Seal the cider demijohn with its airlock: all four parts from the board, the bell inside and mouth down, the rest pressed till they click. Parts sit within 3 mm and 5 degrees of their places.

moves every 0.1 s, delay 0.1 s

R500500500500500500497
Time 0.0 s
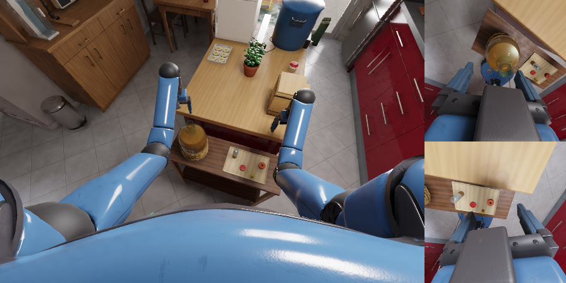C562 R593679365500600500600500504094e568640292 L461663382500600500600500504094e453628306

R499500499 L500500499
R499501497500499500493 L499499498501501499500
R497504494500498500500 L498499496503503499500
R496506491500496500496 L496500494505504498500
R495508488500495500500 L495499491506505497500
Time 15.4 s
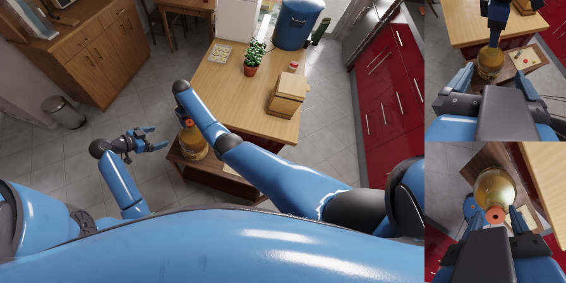C562 R471676375500600500570500572060e515617309 L443658344561557555567500426094e446651247

hold
hold
hold
hold
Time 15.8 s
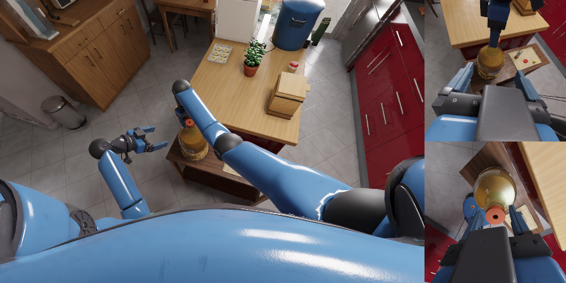C562 R471676375500600500570500572060e515617309 L443658344561557555567500426094e446651247

hold
R501500500
hold
hold
hold
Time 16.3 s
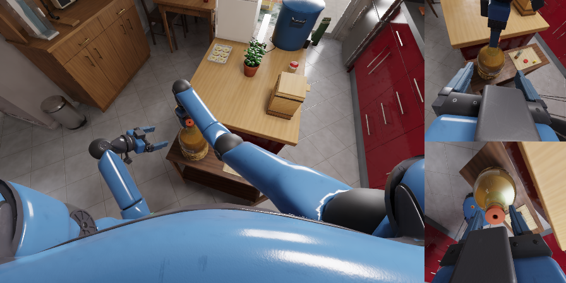C562 R471676375500600500570500572060e516617309 L443658344561557555567500426094e446651247

R500497499
R500493499
R500487500
R500482500
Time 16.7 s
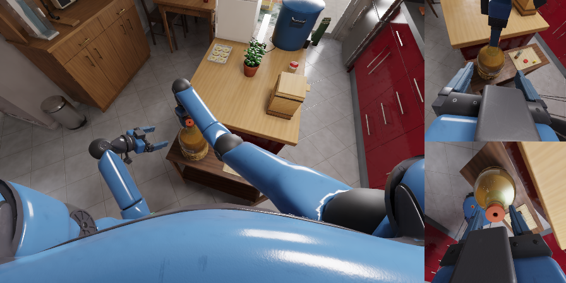C562 R471674375500600500570500572060e515618309 L443658344561557555567500426094e446651247

R501484499
R505490498
R516497496
R528501493
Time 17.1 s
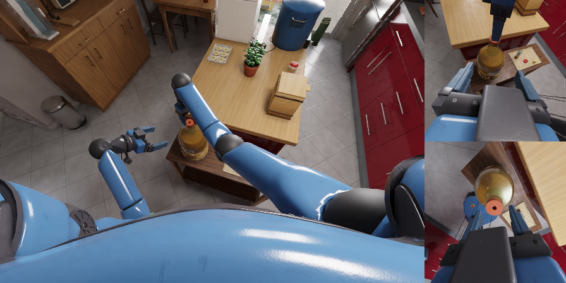C562 R473668374500600500569500572060e516618308 L443658344561557555567500426094e446651247

R538503490
R544504488
R544505488
R542507489
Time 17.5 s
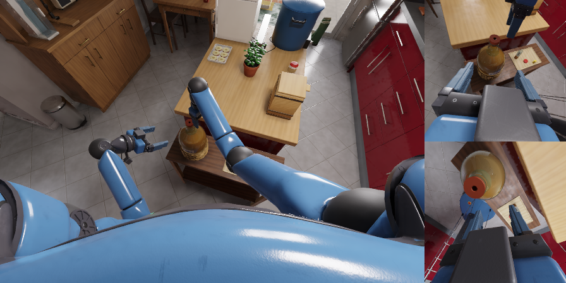C562 R490670370499600500570501572060e525628302 L443658344561557555567500426094e446651247

R538511491
R536514492
R536517493
R536519493
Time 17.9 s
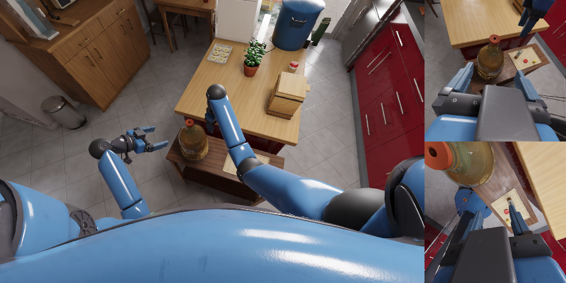C562 R507675366499600500569501572060e535637295 L443658344561557555567500426094e446651247

R535521493
R534523493
R531524493
R528525493
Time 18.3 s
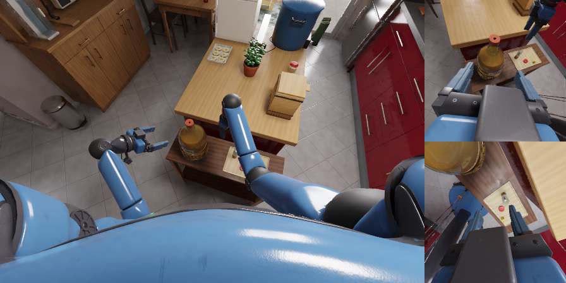C562 R523685362500600499570501572060e543642288 L443658344561557555567500426094e446651247

R523526494
R519528496
R516530498
R514533498
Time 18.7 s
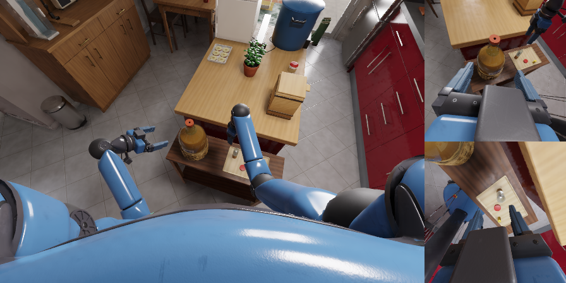C562 R532695360500600499569501572060e548644283 L443658344561557555567500426094e446651247

R512535499
R511535499
R509533499
R507529500
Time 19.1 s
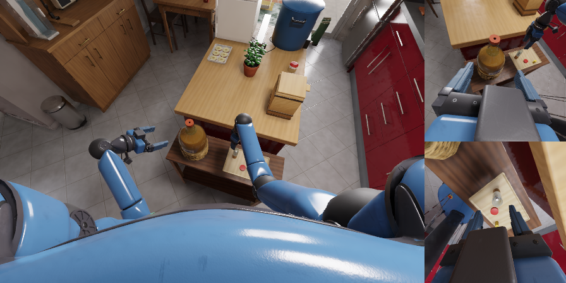C562 R537711360500600499570501572060e550645282 L443658344561557555567500426094e446651247

R504523500
R502519500
R501513500
R500507500
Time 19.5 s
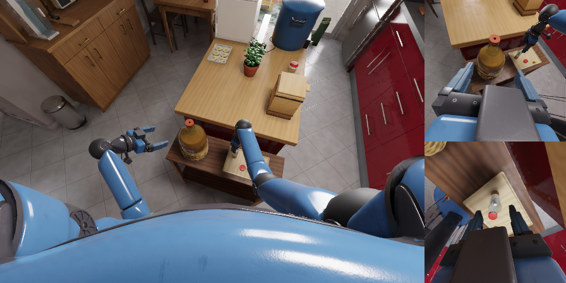C562 R540723360500600499569501572060e550644284 L443658344561557555567500426094e446651247

R500503500
hold
hold
R500503499500500500495
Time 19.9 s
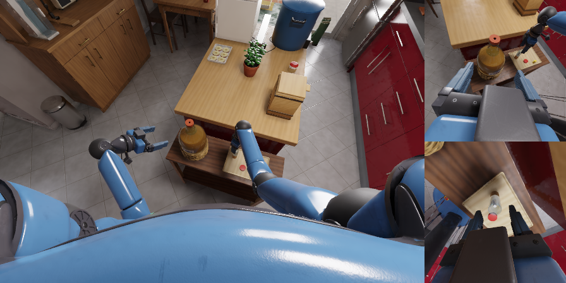C562 R540724360500600500570500572060e550644284 L443658344561557555567500426094e446651247

R500507499500500500490
R500511499
R500514500500500500488
R500516499
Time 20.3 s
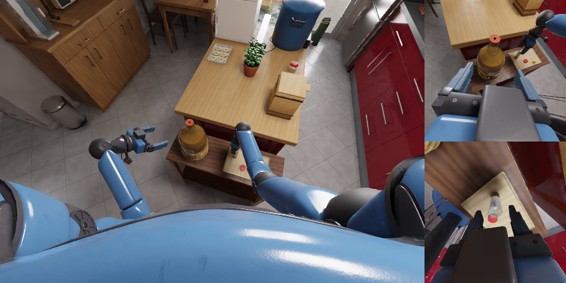C562 R540728359500600499570501572052e550644285 L443658344561557555567500426094e446651247

R500516499
R500516498
R500515499
R500511499
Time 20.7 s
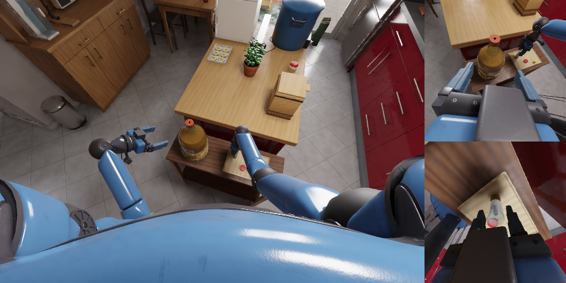C562 R540736359500600499570501572048e549642288 L443658344561557555567500426094e446651247

R500507499
R500504500
hold
hold
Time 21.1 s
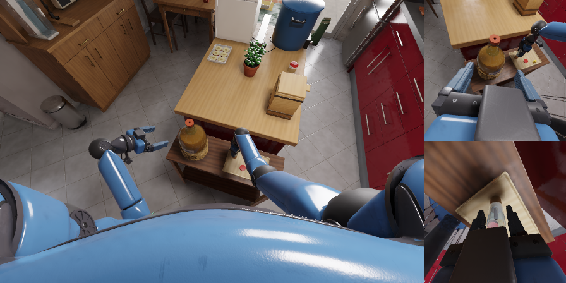C562 R540739359500600499569501572048e549641290 L443658344561557555567500426094e446651247

R500499500500500500460
R500500500500500500460
R500500499500500500460
R500499499500500500460
R500500499500500500466
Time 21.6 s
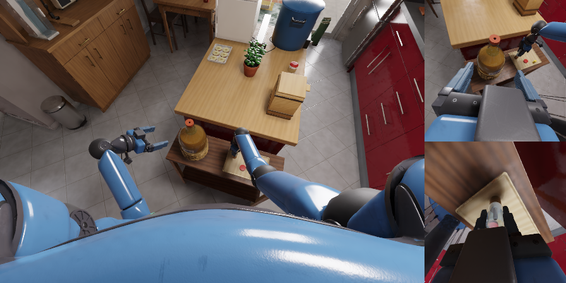C562 R540739359500600500569500572034e549641290 L443658344561557555567500426094e446651247

R500500500
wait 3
R500498500
R500495500
R500491500
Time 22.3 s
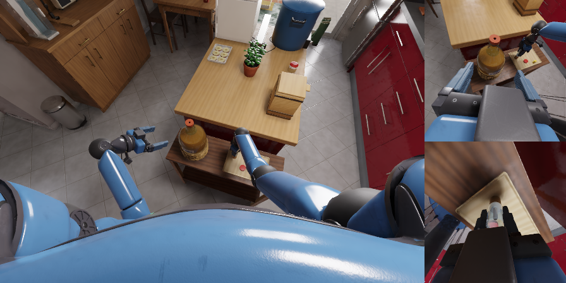C562 R540739359500600499569500572033e549642290 L443658344561557555567500426094e446651247

R500489500
R499488500
R499487500
R500486501
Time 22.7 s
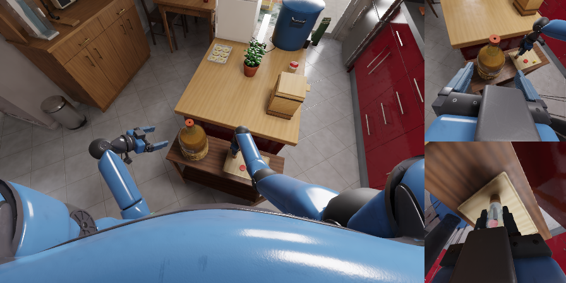C562 R540734359500600500569500572033e549643287 L443658344561557555567500426094e446651247

R500486500
R500487500
R500487500
R500487500
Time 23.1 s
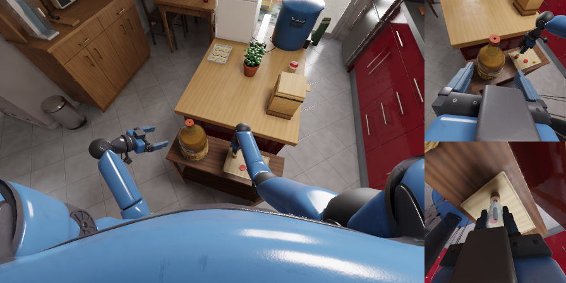C562 R540728359500600500569500572033e550644284 L443658344561557555567500426094e446651247

R500488499
R500491499
R500495501
R500498501
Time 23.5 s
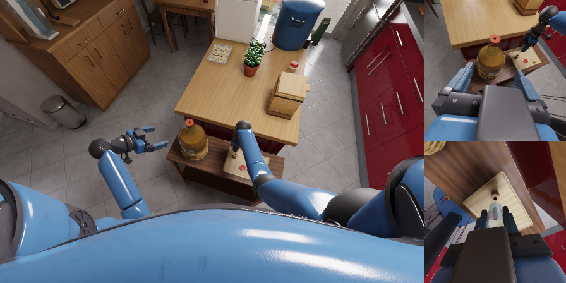C562 R540723359500600500569500572033e550645283 L443658344561557555567500426094e446651247

hold
hold
R500497500
R500493499
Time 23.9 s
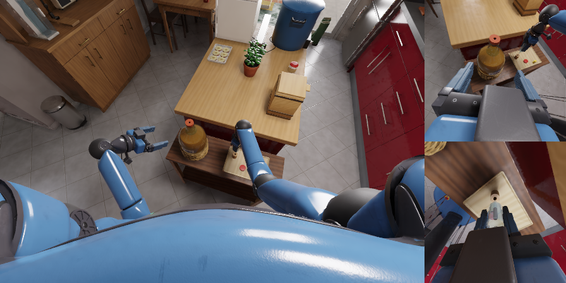C562 R540722359500600499569501572033e550645283 L443658344561557555567500426094e446651247

R500488499
R499484500
R497478501
R495473502
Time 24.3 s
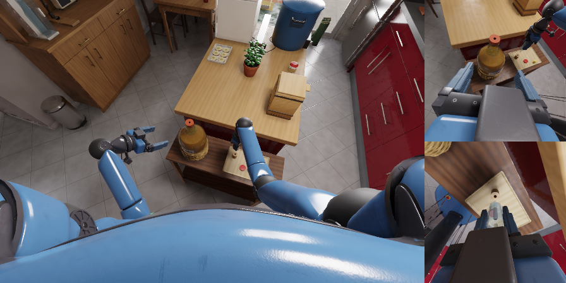C562 R539716359500600500569500572033e550645282 L443658344561557555567500426094e446651247

R494468503
R492465504
R490464505
R488465505
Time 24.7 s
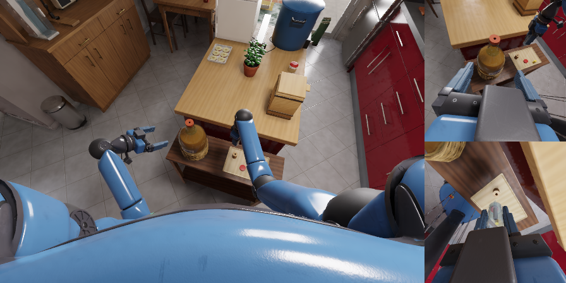C562 R536702361500600500569500572033e549645282 L443658344561557555567500426094e446651247

R488467505
R487469506
R484470509
R481471511
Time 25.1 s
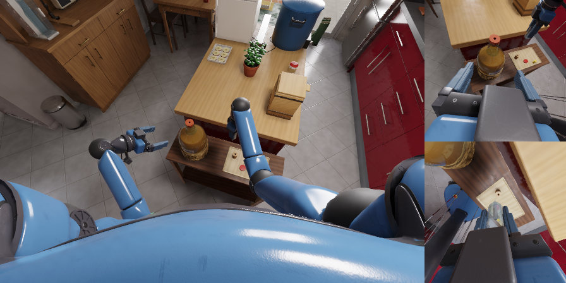C562 R530687364500600500569500572033e547643286 L443658344561557555567500426094e446651247

R477472513
R473474513
R471475513
R470476513
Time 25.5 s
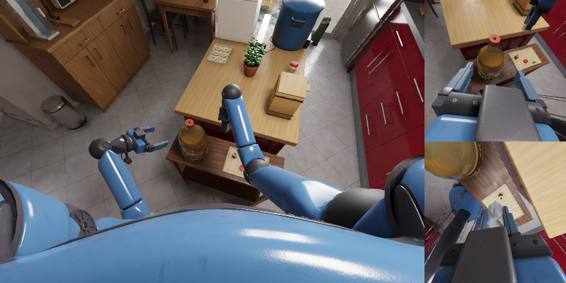C562 R519675369500600499570500572033e542638295 L443658344561557555567500426094e446651247

R468477512
R468479510
R467481507
R466482505
